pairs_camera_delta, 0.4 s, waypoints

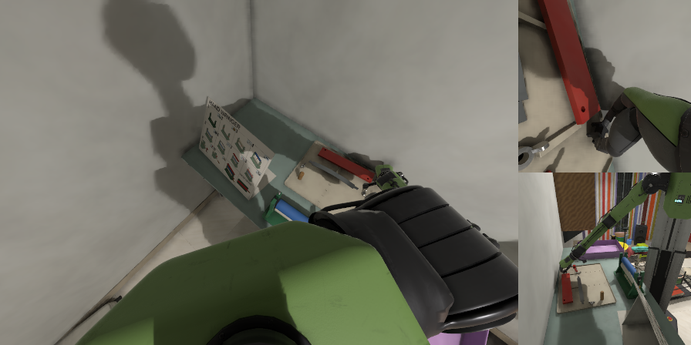R 603 36 855, 50 46 73, 19 -88 43, 11, tips 15 28 124, 16 64 125, 6 44 67, -10 40 59. Base. Camera 817, 0 -44 -90

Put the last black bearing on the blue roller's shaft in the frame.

position x=+0 y=-18 z=-38 rotation rx=+0.0 ry=+0.1 rz=+0.0 grip=-11 thumb thumb_x=+1 thumb_y=+13 thumb_z=-4 index index_x=+2 index_y=-13 index_z=-4 middle middle_x=+0 middle_y=+0 middle_z=-4 ring ring_x=+0 ring_y=+1 ring_z=-2 | base forward=+0 left=+0 turn_left=+0.0
